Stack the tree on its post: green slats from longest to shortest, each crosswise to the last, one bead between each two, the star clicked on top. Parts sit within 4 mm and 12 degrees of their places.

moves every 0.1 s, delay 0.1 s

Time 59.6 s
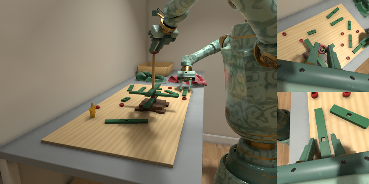C515 R573579551482573434403500526040e648508598 L520516482469573561589500545021e554462379

L501505500
L501504500
L501503500
hold
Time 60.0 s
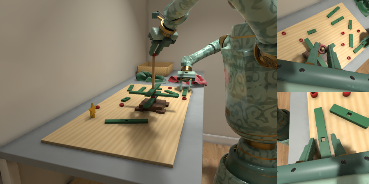C515 R573580551482573434403500526040e647508599 L520519482469573561589500546021e553463380

hold
hold
R500500499500499499460 L500506499
L500514500
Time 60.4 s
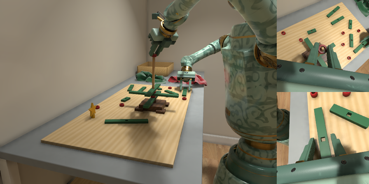C515 R573580551483573434403500525023e647508599 L520520482469573561589500546021e553463380

L500526500e495503506
L501537499
L501546499
R500499500 L501551499
